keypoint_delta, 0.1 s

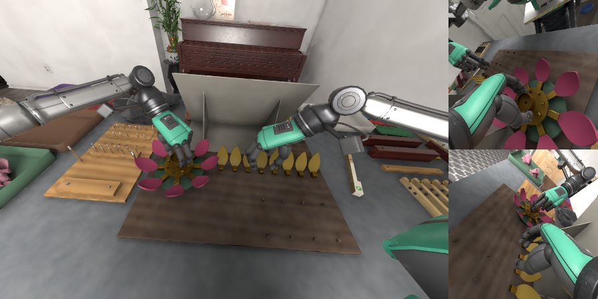R 128 312 261, 0 100 0, -99 0 12, 33, tips 15 23 125, 24 71 126, 6 71 125, -10 40 66, -21 40 59. L -122 348 307, 1 100 1, -81 0 59, 40, tips 15 -19 124, 24 -73 125, 7 -74 126, -10 -43 56, -22 -42 51. Base. Camera 429, 4 70 71, 100 -6 0

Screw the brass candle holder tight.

R500500501504501498495501499t500499500i500500500r500500499l500500500 L500501501495501502502501496t500501500i500498500m500498500r500500500l501501501 B500500500
